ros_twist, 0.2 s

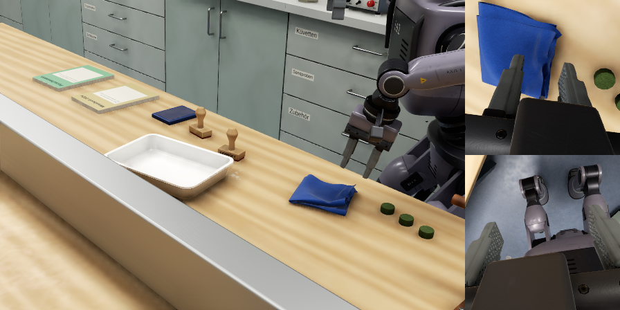R 335 65 323, 0 0 -100, 0 -100 0, 94. L 312 440 79, 19 -17 -97, -89 39 -24, 40. Camera 561 1562 610, 1 -91 -42, -100 -3 4

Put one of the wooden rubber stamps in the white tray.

right_twist: {linear: {x: 0.000, y: 0.000, z: 0.000}, angular: {x: 0.00, y: 0.00, z: 0.00}}
right_gripper: {position: 0.094}
left_twist: {linear: {x: 0.098, y: -0.049, z: 0.004}, angular: {x: -0.20, y: 0.14, z: 0.07}}
left_gripper: {position: 0.045}
